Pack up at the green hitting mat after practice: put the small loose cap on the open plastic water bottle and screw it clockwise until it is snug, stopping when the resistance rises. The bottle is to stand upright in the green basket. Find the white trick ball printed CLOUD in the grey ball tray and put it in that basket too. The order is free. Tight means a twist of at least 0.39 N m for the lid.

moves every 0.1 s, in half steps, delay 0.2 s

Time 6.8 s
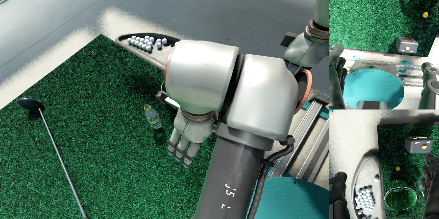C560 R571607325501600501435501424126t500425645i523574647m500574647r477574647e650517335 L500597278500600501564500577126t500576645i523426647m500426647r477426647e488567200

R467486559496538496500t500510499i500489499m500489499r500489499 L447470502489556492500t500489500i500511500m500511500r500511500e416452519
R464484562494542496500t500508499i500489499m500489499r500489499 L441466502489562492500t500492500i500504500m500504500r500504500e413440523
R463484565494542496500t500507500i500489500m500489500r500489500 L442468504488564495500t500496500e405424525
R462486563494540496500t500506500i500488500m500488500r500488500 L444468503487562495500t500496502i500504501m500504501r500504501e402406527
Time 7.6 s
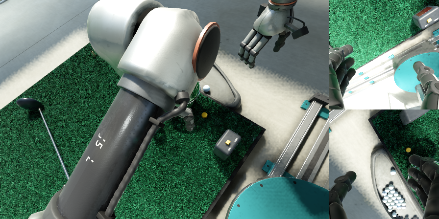C560 R558601348504600491405501467087t500443645i523547647m500547647r477547647e638524339 L478585279501599485600500508102t500561646i523442647m500442647r477442647e452540209

R465488564494540501500t500510500i500496500m500496500r500496500 L443468502488560504500t500494500i500503500m500503500r500503500e458386523
R466486562494542501500t500511500 L444468499488560504500t500503499i500498500m500498500r500498500e468390520
R466484562494542501500t500502500i500498500m500498500r500498500 L445466501487562506500e480418514
R464484562494542501500t500513499i500492499m500492499r500492499 L445466503490562507500e487448504
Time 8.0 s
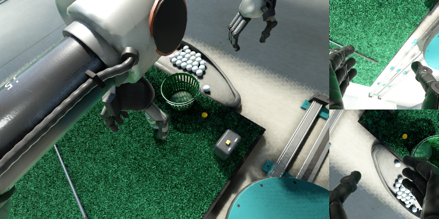C560 R551599360502599485400501495071t500451645i523539647m500539647r477539647e629528341 L467579279491597478594501466096t500557646i523444647m500444647r477444647e440516215

R465484564494542501500t500503500i500499500m500499500r500499500 L445468503491562509500
R465484564495540503500t500510499i500496500m500496500r500496500 L445468501492562511500
R467484563495540503500t500500501i500503500m500503500r500503500 L444468499493562512500
R467484563496542502500i500503500m500503500r500503500 L444468499495562512500
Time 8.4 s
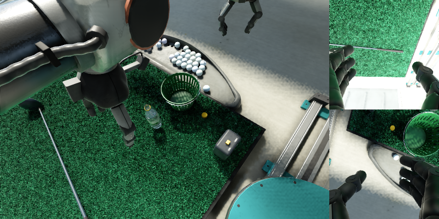C560 R543595375495598479405501531055t500461645i523534646m500534646r477534646e619531343 L452571280473594478564500423099t500559645i523442647m500442647r477442647e436501216

R467486559497540504500t500498500 L444466499497562513500
R474488546497532504500 L444468499498562514500e472462453
R481490534499524503500 L445472498498558514500e474464453
R489494519501512502500 L457478499501548511500e478482455
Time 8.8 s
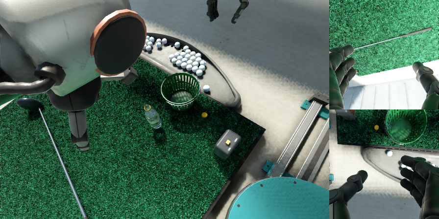C560 R535591389486596478419501558057t500462645i523536646m500536646r477536646e607531345 L439563281457590491521500402099t500559645i523442647m500442647r477442647e431494209

L470484499501534506500e483496461
L484492499500518504500
L496498500501506502500
L500500500
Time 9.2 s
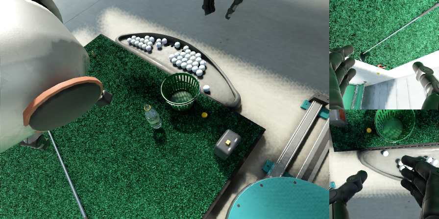C560 R532590393482596478426501567058t500462645i523537646m500537646r477537646e603531346 L430558281450586508485500401099t500559645i523442647m500442647r477442647e426489200

hold
hold
R500504500 L500504500
R500510500e500506500 L500510500e500510500
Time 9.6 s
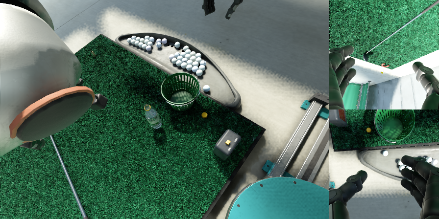C560 R532590393482596479425501567058t500462645i523537646m500537646r477537646e603531346 L429557281450586510482501402099t500559645i523442647m500442647r477442647e426489199

R500516500e501514502 L500518500e500518500
R500522500e501522502 L500524500e500524500
R500528500e500530500 L500528500e500530500
R500536500e500536500 L500534500e500536500
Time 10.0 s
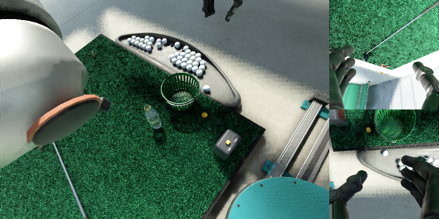C560 R532593393482596479425501567058t500462645i523537646m500537646r477537646e603532346 L429560281450586510482501402099t500559645i523442647m500442647r477442647e426491199

R500542500e500540500 L500540500e500540500
R501546502e499542498 L500546500e501544502
R500550500e496544497 L500550500e501546502
R500544500e499542498 L500546500e501542502
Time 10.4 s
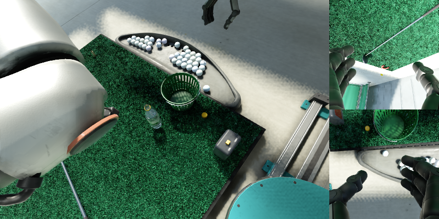C560 R532600393482596479425501567058t500462645i523537646m500537646r477537646e603540346 L429567281450586510482501402099t500559645i523442647m500442647r477442647e426499199

R500540500e500540500 L500542500e500540500
R500540500e500538500 L500538500e500540500
R500538500e500536500 L500536500e500538500
R500534500e501536502 L498534501e500534500
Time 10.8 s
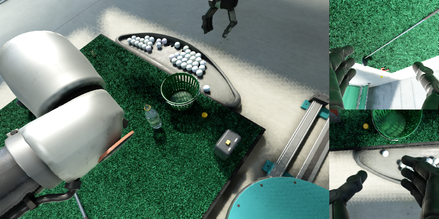C560 R532611394482596479425501567058t500462645i523537646m500537646r477537646e603549345 L429579281450586510482501402099t500559645i523442647m500442647r477442647e426508199

R500536500e501538502 L500536500e500538500
R500540500e500542500 L500540500e500542500
R500542500e500542500 L500544500e500542500
R500540500e500542500 L500540500e500540500
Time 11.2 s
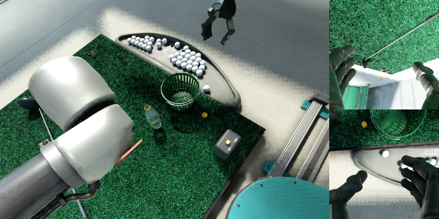C560 R532619394482596479425501567058t500462645i523537646m500537646r477537646e603557345 L429587281450586510482501402099t500559645i523442647m500442647r477442647e426517199

R500542500e500542500 L500540500e500542500
R499542498e500542500 L500540500e500542500
R500542500e500542500 L500544500e501542502
R500540500e500540500 L500542500e500540500
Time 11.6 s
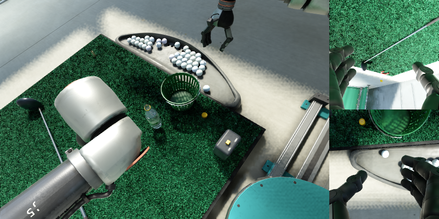C560 R532629393482596479425501567058t500462645i523537646m500537646r477537646e603567345 L429596281450586510482501402099t500559645i523442647m500442647r477442647e426526199

R500540500e500540500 L500540500e500540500
R500540500e500540500 L500538500e500540500
R500538500e500540500 L500538500e500540500
R500538500e500538500 L500538500e500538500
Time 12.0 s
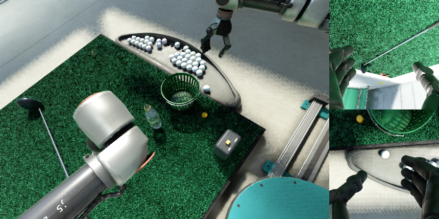C560 R532637393482596479425501567058t500462645i523537646m500537646r477537646e603576345 L429605281449586510482501402099t500559645i523442647m500442647r477442647e426535199

R500538500e500538500 L500538500e500538500
R500538500e500538500 L500538500e500538500
R500538500e500538500 L500538500e500538500
R500538500e500538500 L500538500e500538500
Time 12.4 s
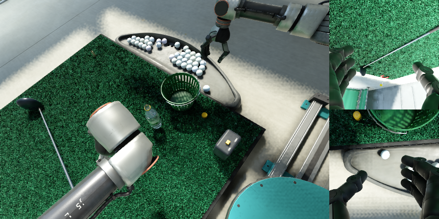C560 R532646393482596479425501567058t500462645i523537646m500537646r477537646e603584345 L429614281450586510482501402099t500559645i523442647m500442647r477442647e426544199

R500538500e500538500 L500538500e500538500
R500538500e500538500 L500538500e500538500
R500540500e500538500 L500540500e500540500
R500538500e500538500 L500538500e500538500
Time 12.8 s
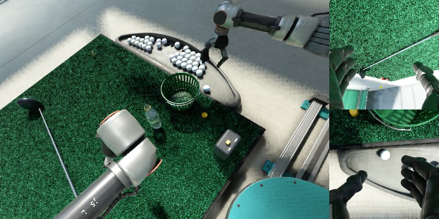C560 R532654393482596479425501567058t500462645i523537646m500537646r477537646e603593345 L429622281450586510482501402099t500559645i523442647m500442647r477442647e426552199

R500536500e500538500 L500536500e500536500
R500538500e500538500 L500536500e500538500
R500540500e500538500 L500540500e500540500
R500538500e500538500 L500540500e500538500
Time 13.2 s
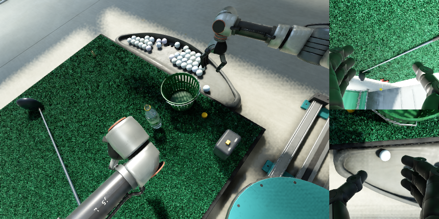C560 R532663393482596479425501567058t500462645i523537646m500537646r477537646e603601345 L429630281450586510482501402099t500559645i523442647m500442647r477442647e426560199

R500536500e500538500 L500538500e500536500
R500538500e500538500 L500538500e500538500
R500540500e500538500 L500538500e500538500
R500538500e500538500 L500536500e500538500
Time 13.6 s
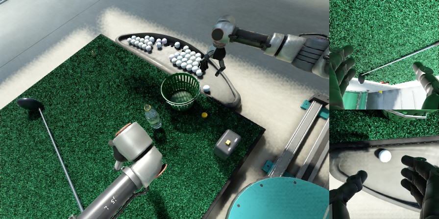C560 R532671393482596479425501567058t500462645i523537646m500537646r477537646e603610345 L429639281450586510482501402099t500559645i523442647m500442647r477442647e426569199

R500536500e500538500 L500536500e500538500
R500536500e500538500 L500538500e500538500
R500538500e500538500 L500538500e500538500
R500534500e501536502 L500534500e500534500
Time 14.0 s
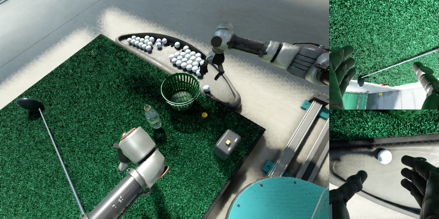C560 R532680393482596479425501567058t500462645i523537646m500537646r477537646e603618345 L429647281450586510482501402099t500559645i523442647m500442647r477442647e426577199

R500528500e502534504 L500528500e500532500
R498520501e501528502 L500520500e500526500
R500514500e501518502 L500514500
R500508500 L500508500
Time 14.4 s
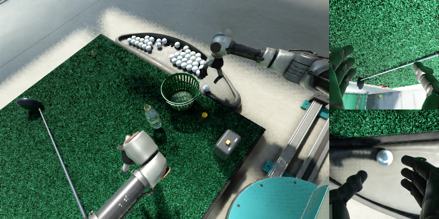C560 R532686393482596479425501567058t500462645i523537646m500537646r477537646e603626346 L429654281449586510482501402099t500559645i523442647m500442647r477442647e426585199

hold
hold
hold
R496522497496498502500
R493544495492496506500
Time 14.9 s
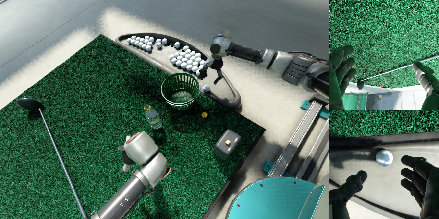C560 R532688394482596479425501567058t500462645i523537646m500537646r477537646e603628346 L429655281450586510482501402099t500559645i523442647m500442647r477442647e426587199

R488562490491496509500
R488566488493496508500t500503500i500497500m500497500r500497500
R487556487496496504500t500508500i500492500m500492500r500492500
R491536491t500503500i500498500m500498500r500498500
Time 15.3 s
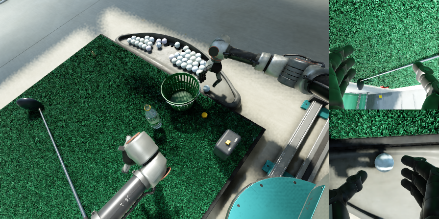C560 R530696392479594474424501565058t500462645i523537646m500537646r477537646e600631344 L429655281450586510482501402099t500559645i523442647m500442647r477442647e426587199

R496516496t500515497i500493499m500493499r500493499
Rt500503500i500497500m500497500r500497500
Rt500504500i500496500m500496500r500496500
Rt500499501i500500501m500500501r500500501
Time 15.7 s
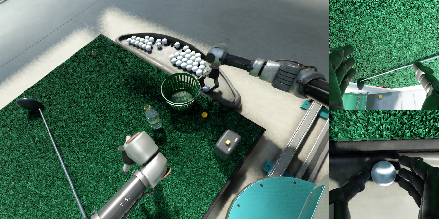C560 R528704390477593471423501564047t500467644i523532646m500532646r477532646e596634343 L429655281450586510482501402099t500559645i523442647m500442647r477442647e426587199

Rt500513497i500494499m500494499r500494499
Rt500526491i500488497m500487497r500488497
Rt500531487i500483495m500482495r500483495
Rt500521491i500490497m500481495r500490497
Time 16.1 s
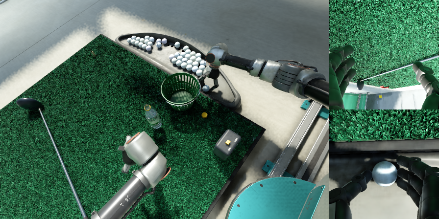C560 R528704390477593472423501564040t500472644i523529646m500530647r477529646e596634342 L429655281450586510482501402099t500559645i523442647m500442647r477442647e426587199

R501498502t500515495i500492499m500482497r500495500
R505480506t500509498i500496500m500485498r500500501
R510458511t500503500i500499500m500489498r500503501
R512432514t500501500i500501500m500490498r500504501
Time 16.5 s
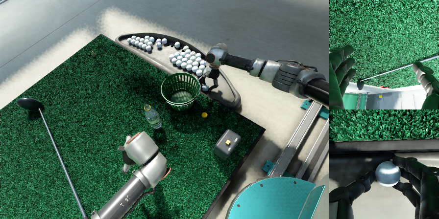C560 R528704390477593472423501564036t500479643i523522645m500533647r477520644e596634343 L429656281450586510482501402099t500559645i523442647m500442647r477442647e426587199

R510414515t500501500m500491498r500505501
R502404508t500501500i500503501m500493499r500503501
R493406499t500500501
R484404495499502498500r500501500
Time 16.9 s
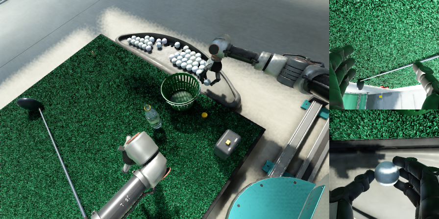C560 R530690393477593472423500564039t500475644i523523645m500532647r477523646e600629345 L429656281450586510482501402099t500559645i523442647m500442647r477442647e426587199

R477402489m500495499r500501500
R473404486t500501499i500501500
R471408486r500501500
R468410485500502500500e485460519
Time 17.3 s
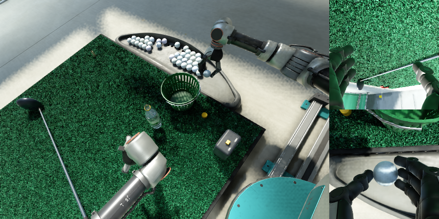C560 R527669392478594473424501564040t500473646i523525646m500530647r477525646e601623348 L429656281450586510482501402099t500559645i523442647m500442647r477442647e426587199

R465414484e488448521
R459424480e483448520
R451440473t500505499i500499500m500495499r500499500e473460513
R444460468500502500500t500506499i500498500m500494499
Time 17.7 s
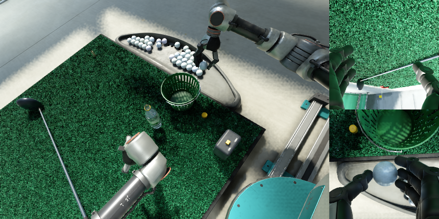C560 R521652389478594473424501565040t500472645i523526646m500530647r477526646e598615352 L429656281449586510482501402099t500559645i523442647m500442647r477442647e426587199

R436480460r500498500
R431506456m500495499r500499500
R430528454500502500500t500503499i500501500
R432548458t500502499m500496499r500501500
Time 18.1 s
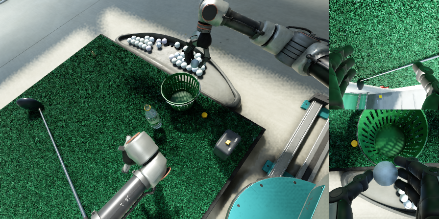C560 R508640381478594474425501566039t500473645i523525646m500530647r477525646e591610354 L429656281449586510482501402099t500559645i523442647m500442647r477442647e426587199

R438558461
R451554469t500501500i500501500m500496500r500502500
R465540479500502500500
R481522489t500503500m500495499r500501500
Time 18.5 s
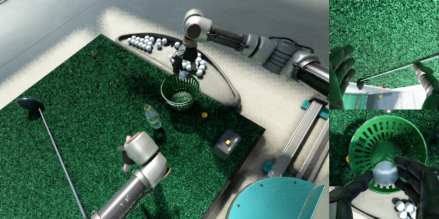C560 R493649372478594473425501567039t500473645i523525646m500530647r477525646e581615350 L429656281450586510482500402099t500559645i523442647m500442647r477442647e426587199

Rr500499500
Rr500499500
Rm500496499
R500504500t500502499r500501500
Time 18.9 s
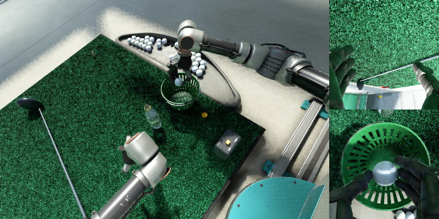C560 R489655369478594474426502567039t500473645i523526646m500529647r477526646e577617349 L429656281450586510482501402099t500559645i523442647m500442647r477442647e426587199

R498520496m500497499
R496542493
R494564492m500497500
R492580493501500502500t500504499i500499500m500495500r500499500
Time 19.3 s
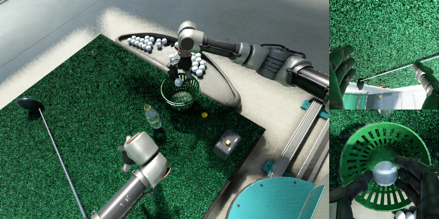C560 R488656369478594474426501567040t500472645i523526646m500530647r477526646e577618348 L429655281450586510482501402099t500559645i523442647m500442647r477442647e426587199

R493586490t500506499i500498500m500494500r500498500
R493582486m500493499
R491574487m500495499
R493566490t500503499i500501500
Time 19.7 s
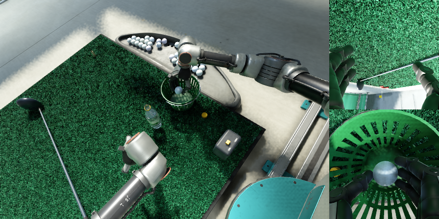C560 R487673367477594474426501567039t500473645i523525646m500530647r477526646e577625345 L429656281450586510482501402099t500559645i523442647m500442647r477442647e426587199

R495558489t500502500m500495499r500501500
R495550489m500496499e496512491
R496540493t500501500i500501500
R498528496i500501500r500501500
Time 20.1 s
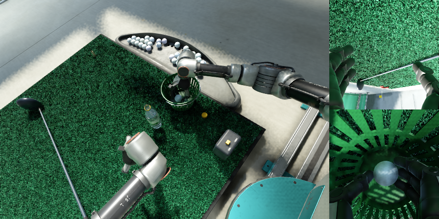C560 R485688364477594473426501567039t500474645i523525646m500530647r477525646e575631341 L429656281450586510482501402099t500559645i523442647m500442647r477442647e426587199

R499514498
Rm500497499
Rt500501500m500499500
Rt500499500m500501500
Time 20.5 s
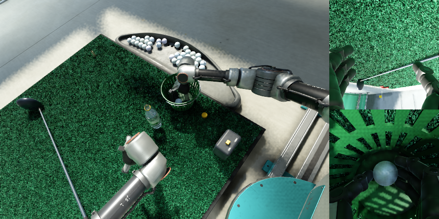C560 R485694363477594474426501567040t500473645i523526646m500530647r477526646e574632340 L429656281450586510482501402099t500559645i523442647m500442647r477442647e426587199

R500500500i500501500m500501500r500501500
Rt500498500i500502500m500502500r500502500
Rt500497500i500503500m500503500r500503500
Rt500493500i500506500m500505500r500506500
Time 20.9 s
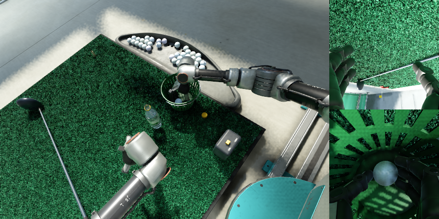C560 R485694363477594474426501567042t500472645i523526646m500531647r477526646e574632340 L429656281450586510482501402099t500559645i523442647m500442647r477442647e426587199

Rm500503500
Rm500500499
Ri500502500
hold
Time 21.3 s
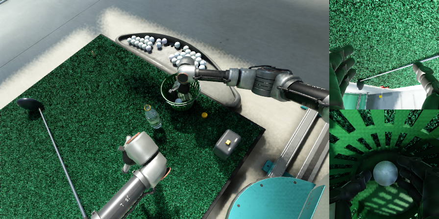C560 R485694363477594474426501567050t500467645i523531647m500535647r477531646e574632340 L429656281450586510482501402099t500559645i523442647m500442647r477442647e426587199

Rm500499500
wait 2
R502480504
R502454508
R506428513503500496500
R509410513504500494500
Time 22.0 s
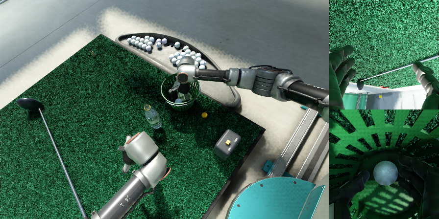C560 R485693364477594474426501567050t500465645i523533647m500533646r477532646e574632340 L429656281450586510482501402099t500559645i523442647m500442647r477442647e426587199

R509396513507498492500
R507394510509498491500
R507394510511500490500
R507398510510500488500
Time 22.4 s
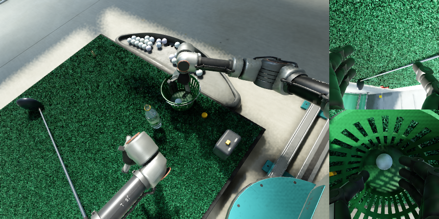C560 R486674366480595477426501567050t500465645i523533647m500533646r477532646e576625345 L429656281450586510482501402099t500559645i523442647m500442647r477442647e426587199

R506416508508500489500
R502442504505500493500
R500470500503500496500
hold
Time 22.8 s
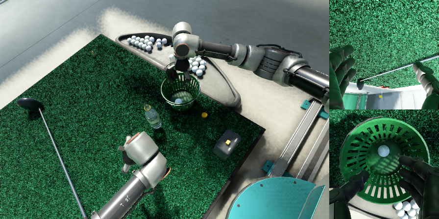C560 R488652369487598485426501567050t500465645i523533647m500533646r477532646e573616348 L429656281449586510482501402099t500559645i523442647m500442647r477442647e426587199

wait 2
Rr500501500
Rt500494502i500506502m500506502r500511502
Rt500481503i500519503m500519503r500530502
Rt500468502i500528502m500528502r500548496
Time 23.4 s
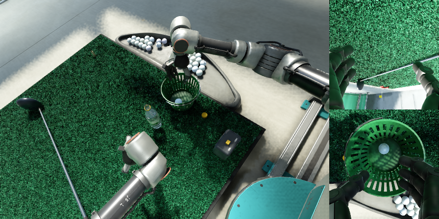C560 R488649369489598486426501567050t500465645i523533647m500533646r477533646e572614349 L429656281450586510482501402099t500559645i523442647m500442647r477442647e426587199

Rt500468499i500534498m500534498r500556483
Rt500474496i500525497r500541481
Rm500514497r500517490
Rr500510492
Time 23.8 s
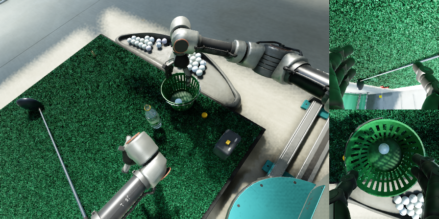C560 R488649369489598486426501567093t500444649i523554650m500555650r477570647e572614349 L429656281450586510482501402099t500559645i523442647m500442647r477442647e426587199

hold
R502500499500498500500t500502500i500498500m500497500 L500500500500502500500
R508502494502488499500t500508500i500492500m500491500e512494505 L504504507499510503500
R518502487502478499500t500512500i500489500m500488500e521486512 L505508515501522506500
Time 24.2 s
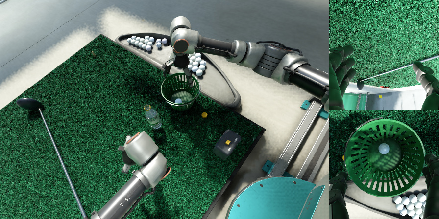C560 R488649369489598486426501567126t500426645i523574647m500574647r477601630e572614349 L429656281450586510482501402099t500559645i523442647m500442647r477442647e426587199

R527504478502466499500t500511499i500490499m500489499e532482515 L509512522504536507500
R534506470504454498500t500508499i500490499m500489499 L512514528504546509500
R539510467503450496500t500506500i500489500m500489500e534492510 L513516531505550511500
R539510467503450496500t500506500i500488500m500487500e538482513 L514518533507550510500
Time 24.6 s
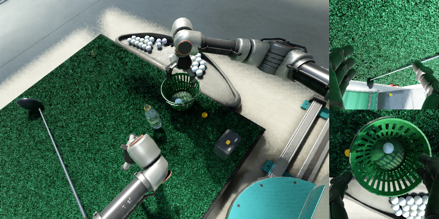C560 R492649366492599486416500554108t500436645i523563647m500561647r477603629e577611351 L430657285449584519467500406099t500559645i523442647m500442647r477442647e426588198

R539508467504450498500t500506500i500488500m500487500e537484511 L514520533509550509500
R539510465502450499500t500507500i500488500m500488500 L512520532509550509500
R537512466502450499500t500508500i500488500m500488500 L511520530511552508500
R536514469504450498500t500509500i500488500m500488500 L511520530512552507500
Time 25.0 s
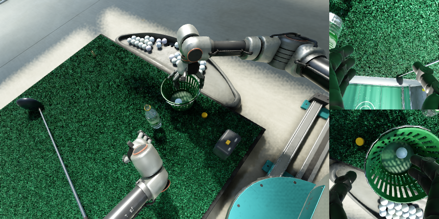C560 R501651359499599488402501519086t500443645i523549647m500547646r477603629e585609353 L434661293454579541434500425099t500559645i523442647m500442647r477442647e425590195

R534516470504450498500t500510500i500489500m500495500 L511520530512550505500e495514476
R533518472502452499500t500510500i500495500m500495500 L509520531512550505500e496514478
R530522474503452501500t500510500i500495500m500497500 L511518535513552503500e497518481
R527524478503450501500t500510500 L511516535514552502500e499520485
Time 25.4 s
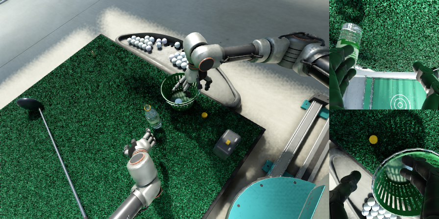C560 R509654352503600491402501480065t500452645i523536647m500534646r477603629e592610354 L437665300469573561411500455100t500559645i523442647m500442647r477442647e423593190

R523530480503450501500t500503500i500499500m500499500 L508516534513552500500
R522534482503450501500t500508499i500492499m500492499r500498502 L508518534513552500500
R519538484502450504500t500502500i500499500m500499500r500499500 L509516536513550498500
R515540486502450504500t500505500 L508514534513548498500
